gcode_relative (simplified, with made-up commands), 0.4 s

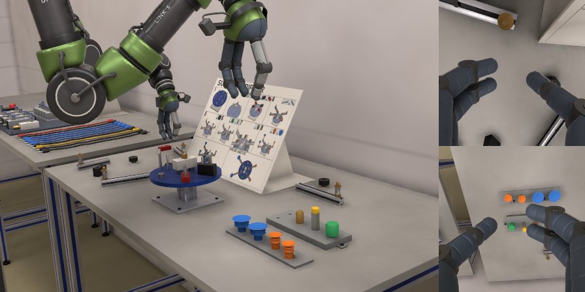R 426 -345 347, 0 0 -100, -26 96 0, 30, tips 0 -24 146, 12 23 147, -12 23 147. L 471 461 91, 0 0 -100, 22 -97 0, 30, tips 0 24 145, 12 -23 146, -12 -23 147. Base. Camera 73 -1235 490, 31 92 -25, 94 -33 -5

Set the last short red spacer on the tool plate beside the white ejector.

T1 G91 G1 X-0.2 Y-2.6 Z-0.7 A0.2 B0.0 C0.0 S29.9
T2 G91 G1 X0.1 Y-1.7 Z1.4 A0.2 B0.0 C0.0 S30.0
M100 (base) 3.8 50.0 0.0
